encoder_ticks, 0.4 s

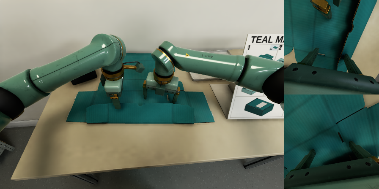R joints 94 21 -90 87 -132 104 -131, 545 -72 15, 0 0 -100, -26 -97 0, 110. L joints 82 23 -68 98 116 -130 24, 525 91 54, 4 0 -100, -100 1 -4, 81. Torso joints 206. Base. Head 0 50. Camera 200 0 454, 64 0 -76, 0 -100 0
3118,2283,1023,3037,545,3226,561,110,2982,2314,1271,3160,3366,566,2323,81,206,0,0,2048,2049,2617

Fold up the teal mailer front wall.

3109,2281,1020,3029,542,3218,561,110,2969,2311,1277,3156,3335,573,2313,80,204,0,0,2048,2049,2617
